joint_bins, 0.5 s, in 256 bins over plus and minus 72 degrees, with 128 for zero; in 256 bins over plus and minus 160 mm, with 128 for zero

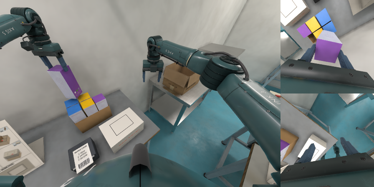R joints 93 5 -88 43 -90 94 37, 609 -70 318, 0 0 -100, 1 -100 0, 82. L joints 106 44 -95 47 -87 103 -1, 570 434 414, 0 2 -100, 7 100 1, 69. Torso joints 473. Base. Head 0 42. Camera 113 0 647, 74 0 -67, 0 -100 0

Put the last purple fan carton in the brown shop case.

128 128 128 128 128 128 128 189 123 95 129 91 129 126 188 152 128 128 128 128 128 128
